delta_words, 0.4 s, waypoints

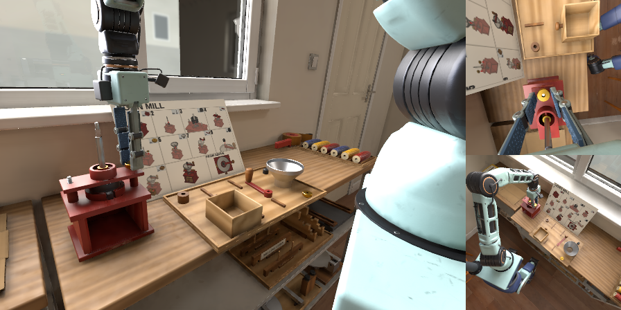R -219 186 497, 1 100 0, 75 -1 -66, 36. Base. Camera 358, 2 32 95, 100 -5 0

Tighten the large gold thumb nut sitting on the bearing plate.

R right 0 ccw 50 B500500500
